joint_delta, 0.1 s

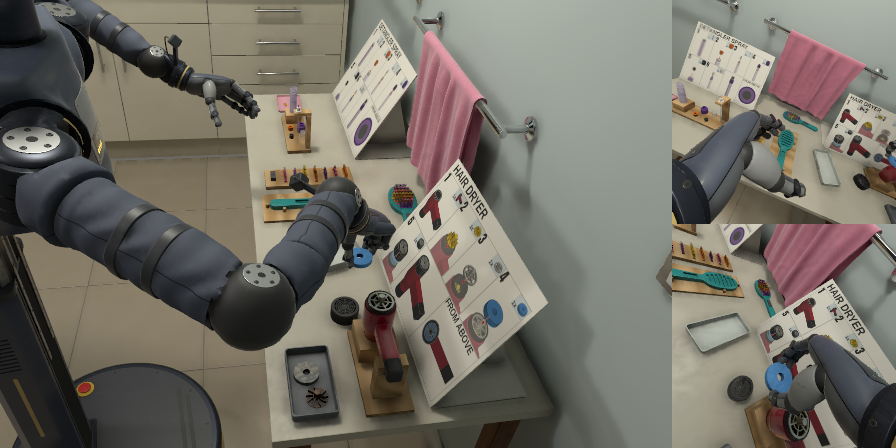R joints 79 49 -96 106 59 -46 35, 555 -148 182, 0 0 -100, 84 54 0, 42, tips 15 18 124, 24 75 125, 6 75 125, -10 42 56, -22 42 51. L joints 76 106 -112 134 -34 -8 173, 400 303 253, 35 -76 -54, -91 -41 0, 88, tips 15 5 124, 21 -98 126, 4 -98 125, -13 -99 122, -28 -99 105. Torso joints 746. Base. Camera 229 -886 909, 27 73 -63, 95 -30 6

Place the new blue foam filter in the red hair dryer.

R517555510494554499441486t501513498i499493499m500493498r500500501l501499501 L499499501500501500499501t500500500i500499500r500500500l500500500 B500500500
